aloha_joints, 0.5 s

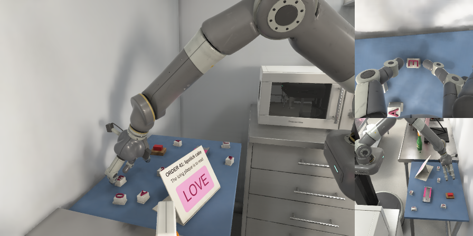R joints -38 52 -37 92 39 25 68, 775 108 43, 47 -7 -88, -9 -100 3, 42, tips 0 -35 176, 30 123 157, 0 31 178, -30 121 160. Torso joints 780. Base. Camera 340 693 454, 34 -89 -30, -93 -35 -2
[-0.661, 0.906, -0.640, 1.603, 0.684, 0.434, 1.190, 0.28, 0.000, -0.035, 0.176, 0.030, 0.123, 0.157, 0.000, 0.031, 0.178, -0.030, 0.121, 0.160, 0.780, 0.000, 0.000, 0.000]

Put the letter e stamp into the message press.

[-0.643, 0.924, -0.612, 1.602, 0.707, 0.402, 1.182, 0.18, 0.000, -0.027, 0.176, 0.030, 0.125, 0.157, 0.000, 0.023, 0.179, -0.030, 0.124, 0.157, 0.780, 0.000, 0.000, 0.000]
